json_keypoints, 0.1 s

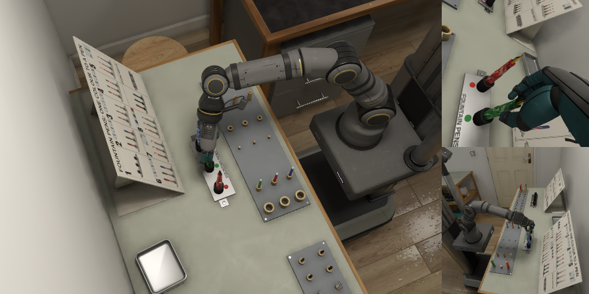R 561 -25 964, -1 0 -100, 57 82 -1, 20, tips 13 24 104, 17 57 105, 3 55 105. Base. Camera 776 476 2148, -19 -39 -90, -92 38 3
{"arm": {"points": [562.1, -24.1, 1084.0, 549.8, -41.2, 964.2, 572.6, -8.2, 963.9], "thumb": [12.8, 23.5, 104.3], "index": [17.3, 57.3, 105.0], "middle": [3.0, 55.0, 104.7]}, "base": [0.0, 0.0, 0.000]}

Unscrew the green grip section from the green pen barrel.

{"arm": {"points": [560.8, -23.6, 1084.8, 541.2, -32.7, 964.9, 579.3, -14.8, 964.7], "thumb": [12.8, 22.6, 104.2], "index": [17.7, 57.4, 104.9], "middle": [3.0, 55.8, 104.7]}}
